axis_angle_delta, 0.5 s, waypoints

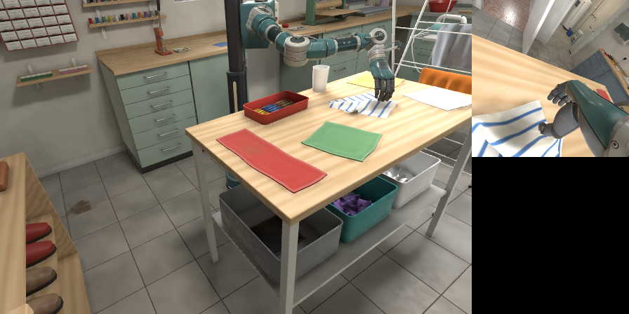R 603 -436 933, 0 -1 -100, 30 -95 1, 52, tips 15 13 125, 21 80 125, 4 80 125, -12 81 122, -28 83 109. Camera 283 -1646 1379, -21 82 -54, 98 21 -6

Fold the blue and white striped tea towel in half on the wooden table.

position: 0.9 -0.4 -2.0; rotation: -0.05 -0.69 0.73 0.8; thumb: 0.0 0.0 0.0; index: 0.0 -0.1 0.0; middle: 0.0 0.0 0.0; ring: -0.1 0.0 0.0; little: 0.0 0.0 0.0
